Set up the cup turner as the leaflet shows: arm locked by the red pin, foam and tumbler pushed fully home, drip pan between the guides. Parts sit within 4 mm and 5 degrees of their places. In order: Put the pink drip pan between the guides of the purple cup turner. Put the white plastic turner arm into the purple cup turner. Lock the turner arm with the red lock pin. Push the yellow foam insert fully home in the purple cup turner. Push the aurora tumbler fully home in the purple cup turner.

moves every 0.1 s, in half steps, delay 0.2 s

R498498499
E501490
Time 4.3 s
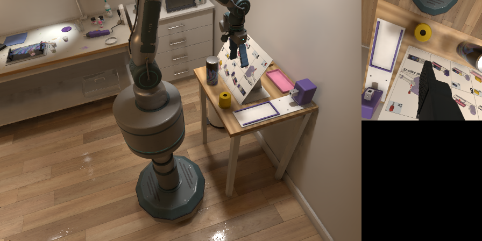C548 R547676500500600500466500594090e472559474

E505465
E509431
E513402
E515388
E515394
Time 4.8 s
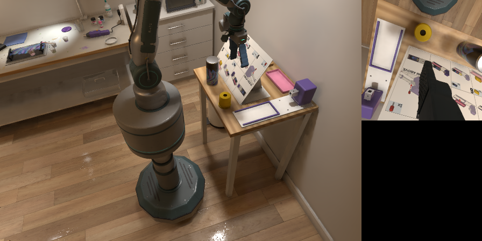C548 R548676500500600500466500594090e472559474

E511419
hold
hold
hold
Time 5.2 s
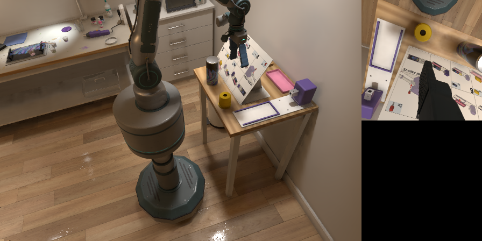C548 R548676500500600500466500594090e472559474

hold
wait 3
E501505
E504522
E509550
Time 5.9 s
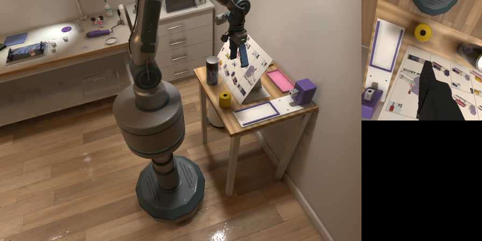C548 R548676500500600500466500594090e472559474

E514582
E519613
E522637
E525654
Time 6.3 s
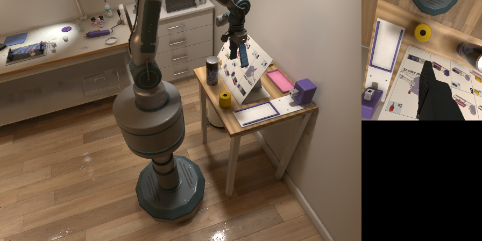C548 R548676500500600500466500594090e472559474

E527661
E527659
E525648
E521627
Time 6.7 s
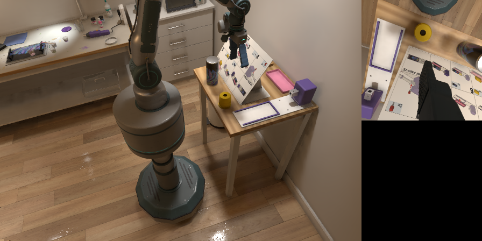C548 R548676500500600500466500594090e472559474

E516599
E510565
hold
hold
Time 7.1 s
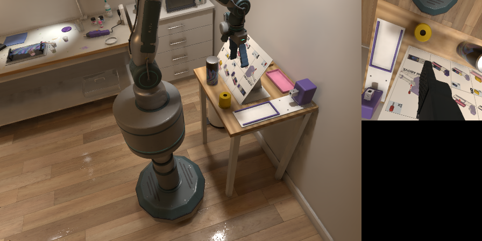C548 R548676500500600500466500594090e472559474

hold
hold
hold
hold
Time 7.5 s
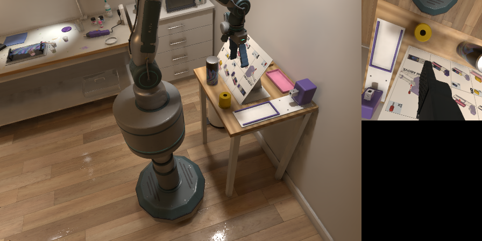C548 R548676500500600500466500594090e472559474

hold
E505492
E519472
E538443
E560411
E579382
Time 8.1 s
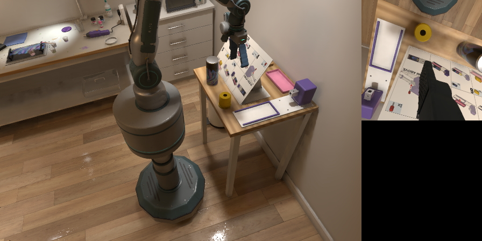C548 R548676500500600500466500594090e472559474

E595359
E604344
E608338
E605342
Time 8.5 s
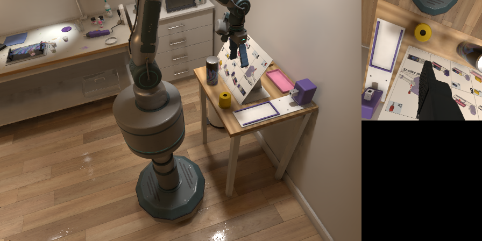C548 R548676500500600500466500594090e472559474

E597356
E582378
E562408
E539442
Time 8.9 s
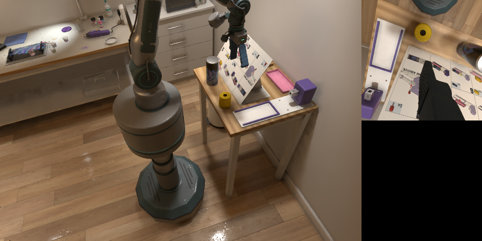C548 R548676500500600500466500594090e472559474

hold
hold
hold
hold
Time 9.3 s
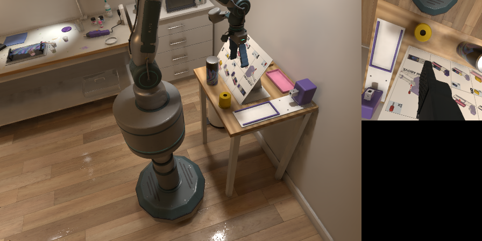C548 R548676500500600500466500594090e472559474

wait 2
E499501
E488506
E464516
E431530
E397545
